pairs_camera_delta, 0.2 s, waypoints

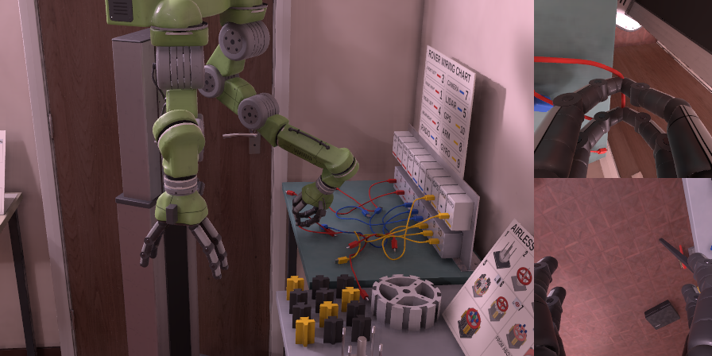R -158 160 1289, -1 93 37, 96 12 -27, 126, tips 18 -74 147, 18 74 147, -18 74 147, -18 -74 147. L 99 123 2058, -45 64 62, -90 -32 -31, 0, tips 17 2 146, 18 -5 147, -18 -4 146, -18 4 147. Base. Camera 918, 1 -93 -37

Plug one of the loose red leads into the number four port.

R: position x=+0 y=+0 z=+0 rotation rx=-0.1 ry=+0.0 rz=+0.0 | L: position x=-16 y=-3 z=+6 rotation rx=+2.1 ry=-1.6 rz=+1.5 thumb thumb_x=+2 thumb_y=-29 thumb_z=-20 index index_x=+0 index_y=+42 index_z=-32 middle middle_x=+0 middle_y=+41 middle_z=-34 ring ring_x=+0 ring_y=-41 ring_z=-34
